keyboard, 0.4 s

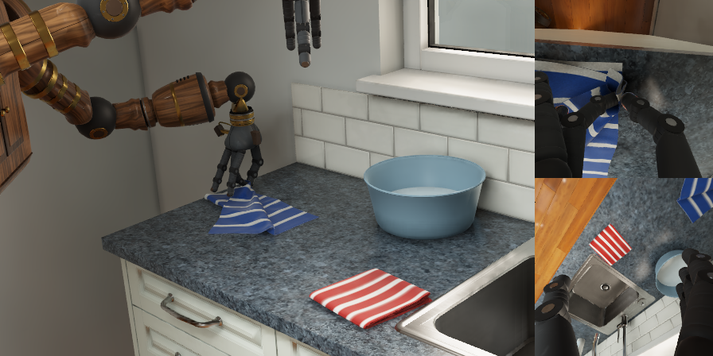R 42 272 1402, 0 100 0, 3 0 100, 126, tips 0 -75 145, 23 74 147, 0 74 147, -23 74 147. L -101 689 1928, 0 100 0, 73 0 68, 0, tips 0 6 146, 23 -89 140, 0 -12 147, -23 -77 145. Camera 718, -3 34 94, 100 8 0

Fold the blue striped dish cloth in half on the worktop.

R> d1 w3 L> d2 f3 w10
